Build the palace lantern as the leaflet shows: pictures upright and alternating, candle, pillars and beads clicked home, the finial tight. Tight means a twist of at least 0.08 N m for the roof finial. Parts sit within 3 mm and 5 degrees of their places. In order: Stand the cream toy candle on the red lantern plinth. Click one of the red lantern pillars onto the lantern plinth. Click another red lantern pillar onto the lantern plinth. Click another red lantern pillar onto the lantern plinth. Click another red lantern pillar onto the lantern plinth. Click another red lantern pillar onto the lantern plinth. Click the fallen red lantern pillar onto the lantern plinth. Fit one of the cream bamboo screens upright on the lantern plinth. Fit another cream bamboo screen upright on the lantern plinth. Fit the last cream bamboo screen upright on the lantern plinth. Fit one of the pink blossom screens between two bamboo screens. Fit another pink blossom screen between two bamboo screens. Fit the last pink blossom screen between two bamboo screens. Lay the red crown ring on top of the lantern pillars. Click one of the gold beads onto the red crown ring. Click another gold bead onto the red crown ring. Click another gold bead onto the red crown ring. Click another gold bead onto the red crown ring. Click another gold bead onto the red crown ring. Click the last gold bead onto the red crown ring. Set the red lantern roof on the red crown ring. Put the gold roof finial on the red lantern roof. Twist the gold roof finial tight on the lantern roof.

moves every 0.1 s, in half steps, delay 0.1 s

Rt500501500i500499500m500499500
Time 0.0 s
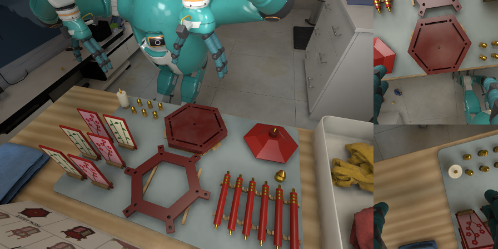C548 R407579408500600500587500450126t500425646i512574647m488574647e359553456 L499567372500600500413500550126t500575645i512426647m488426647e556542407

R506510500t500509500i500491500m500491500e500498500
R516526498t500512500i500488500m500488500e500496500
R530544498t500511500i500489500m500489500e502494500
R540558498t500508499i500490499m500490499e506492498
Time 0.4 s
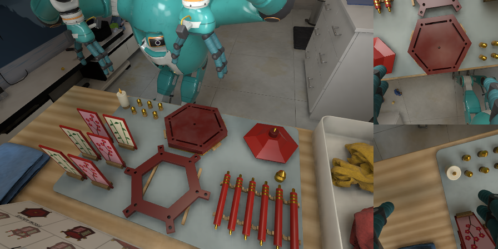C548 R410585408500600500587500450108t500437646i512562647m488562647e359552456 L499567372500600500413500550126t500575645i512426647m488426647e556543406

R546566498t500506500i500489500m500489500e512494494
R546572496t500506500i500489500m500489500
R540560496t500506500i500488500m500488500e518520486
R528544498t500507500i500489500m500489500
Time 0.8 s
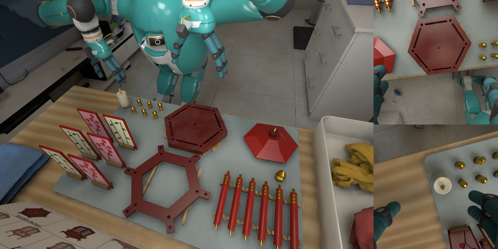C548 R420599407500600500587500450087t500444646i512549647m488549647e363554453 L500567372500600500413500550126t500575645i512426647m488426647e557542407

R516524498t500508500i500490500m500490500
Rt500509500i500495500m500495500
Rt500509500i500497500m500497500
R500500500t500504500i500499500m500499500
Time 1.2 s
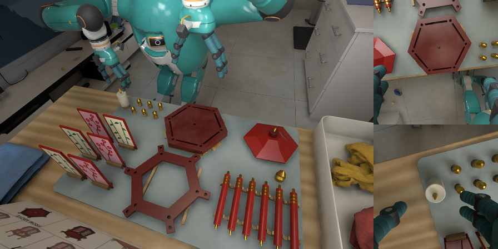C548 R422602407500600500587500450071t500453646i512540647m488540647e364556453 L499567372500600500413500550126t500575645i512426647m488426647e556542407

Rt500504500i500493499m500493499
Rt500515498i500485498m500485498
Rt500506500i500498500m500498500
R500512500t500505500i500499501m500499501
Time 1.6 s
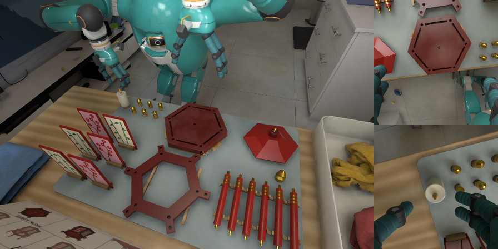C548 R422602407500600500587500450051t500464645i512531646m488531646e364556453 L499567372500600500413500550126t500575645i512426647m488426647e556542407

R500530502t500501501i500502501m500502501
R498550502t500502500
R498562500
R500556500
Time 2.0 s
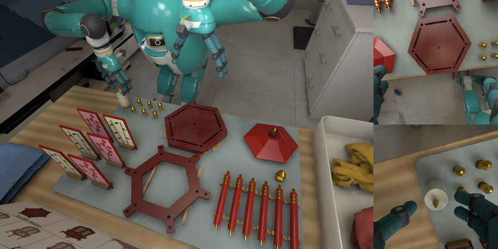C548 R422610407500600500587500450050t500466646i512533647m488533647e363559453 L499567372500600500413500550126t500575645i512426647m488426647e556542407

R500540500
R498520500
R498508500
hold
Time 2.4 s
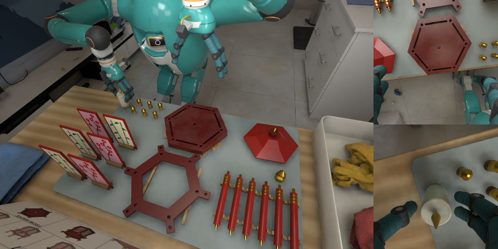C548 R421617407500600500587500450050t500466646i512533647m488533647e363565453 L499567372500600500413500550126t500575645i512426647m488426647e556542407

hold
Rt500503500i500497500m500497500
Rt500505500i500495500m500495500
Rt500505500i500495500m500495500
Rt500505500i500495500m500495500
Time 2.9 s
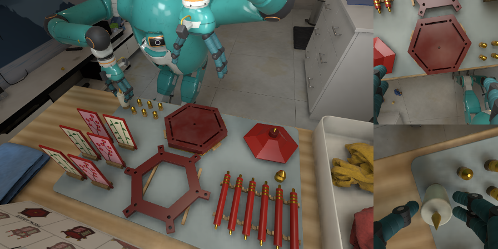C548 R421617407500600500587500450042t500470646i512529647m488529647e363565453 L499567372500600500413500550126t500575645i512426647m488426647e556542407

Rt500505500i500495500m500495500
Rt500505500i500495500m500495500
Rt500505500i500495500m500495500
Rt500501500i500495500m500495500
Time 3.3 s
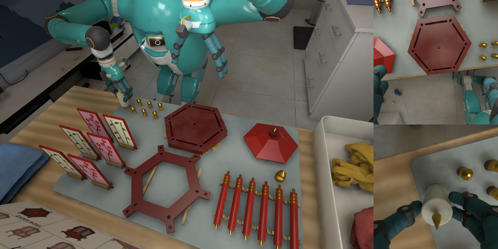C548 R421617407500600500587500450033t500474646i512525647m488524647e363565453 L499567372500600500413500550126t500575645i512426647m488426647e556542407

Rt500503499i500497499m500498499
Rt500514495i500490497m500490497
Rt500525490i500483494m500484494
Rt500529487i500479492m500479492
Rt500527488i500478492
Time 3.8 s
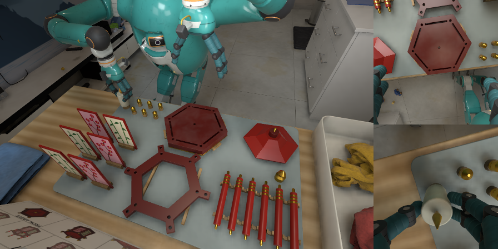C548 R421617407500600500587500450029t500477645i512523647m488522646e363565453 L499567372500600500413500550126t500575645i512426647m488426647e556542407

Rm500479492
R500492500
R500484500
R502472498
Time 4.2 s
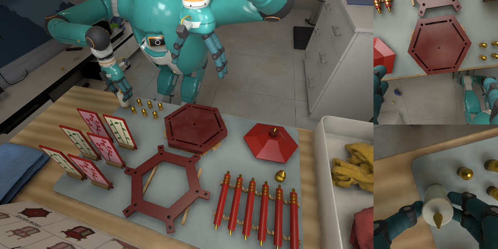C548 R421616407500600500587500450028t500477645i512523647m488522646e363564453 L499567372500600500413500550126t500575645i512426647m488426647e556542407

R506460494
R512448490
R518438484e524458490
R518444484
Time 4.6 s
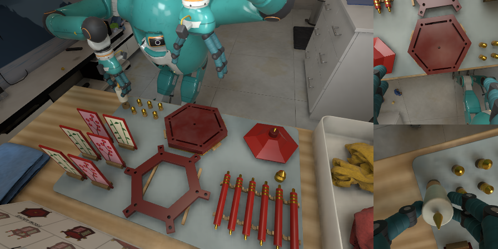C548 R423609406500600500587500450028t500477645i512523647m488522646e365560452 L499567372500600500413500550126t500575645i512426647m488426647e556542407

R514460488
R506478494
R502492498
hold
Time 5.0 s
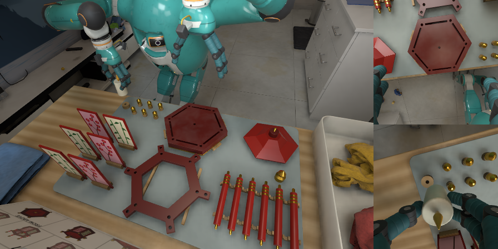C548 R425600403500600500587500450028t500477645i512523647m488522646e369554450 L500567372500600500413500550126t500575645i512426647m488426647e556543406

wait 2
B501503501
B502508503
B503513505
Rt500526489i500477491 B504516506
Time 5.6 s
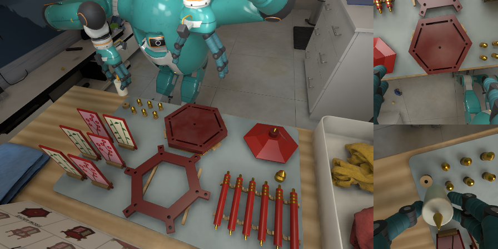C548 R427599401500600500587500451028t500477645i512523647m488522646e372554447 L502567371500600500413500549126t500575645i512426647m488426647e559543405

R502500500 B504520508
B505524509
B506528511
B507530512
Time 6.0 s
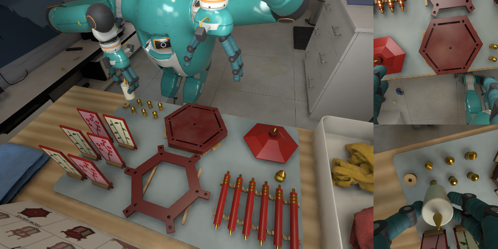C548 R436599396500600500588500452028t500477645i512523647m488522646e378554441 L510566367500600500412500547126t500575645i512426647m488426647e567543402

B508533512
B508535513
B508536514
B508537515
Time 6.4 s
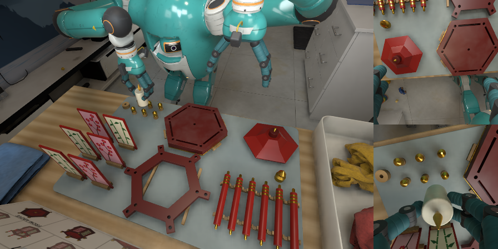C548 R451600385500600500590500456028t500477645i512523647m488522646e392554428 L526567358500600500410500544126t500575645i512426647m488426647e581543396

B508538515
B509538514
B509538514
B508537514
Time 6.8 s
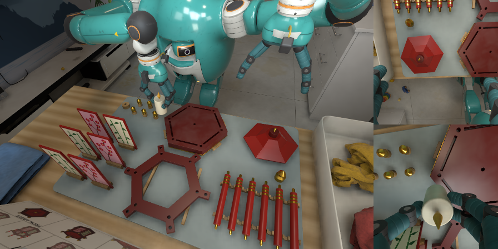C548 R469600373500600500592500460028t500477645i512523647m488522646e408554414 L546567350500600500408500540126t500575645i512426647m488426647e599543390

B508536514
B507533513
B507530512
B506527510
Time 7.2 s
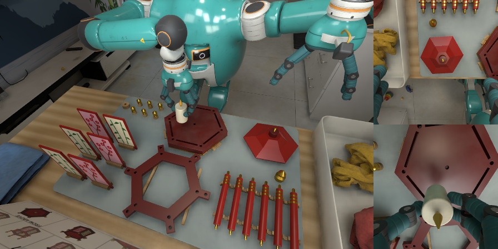C548 R487600363500600500593500464028t500477645i512523647m488522646e424554401 L565567343500600500407500536126t500575645i512426647m488426647e615543385

B505524509
B505521508
B504517507
B503513505
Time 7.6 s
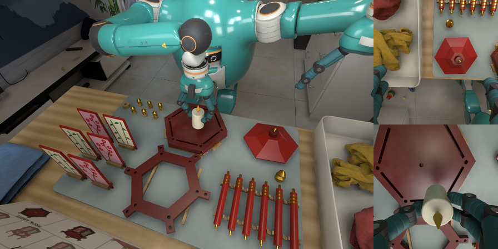C548 R499600356500600500594500466028t500477645i512523647m488522646e435554392 L578567339500600500406500534126t500575645i512426647m488426647e627543382

B502508503
hold
hold
hold
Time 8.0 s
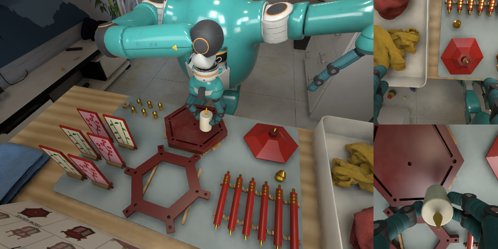C548 R504600353500600500594500467028t500477645i512523647m488522646e439554389 L582567337500600500405500533126t500575645i512426647m488426647e631543381

hold
hold
hold
hold
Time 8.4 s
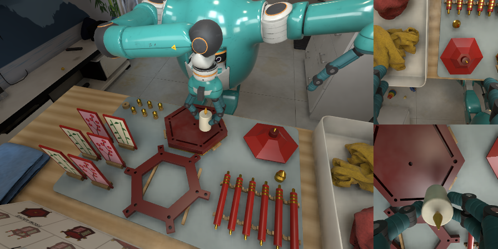C548 R504600354500600500594500467028t500477645i512523647m488522646e439554389 L582567337500600500405500533126t500575645i512426647m488426647e631543381

R490506518
R480514536500500498500
R469522556
R465526566502500496500
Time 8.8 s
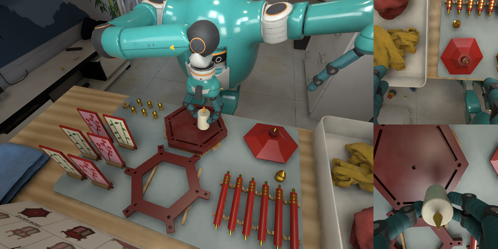C548 R501602359501600500594499467028t500477645i512523647m488522646e432556391 L582567337500600500406500533126t500575645i512426647m488426647e631543381

R469530560
R478530542502500498500
R490526522
R496520506
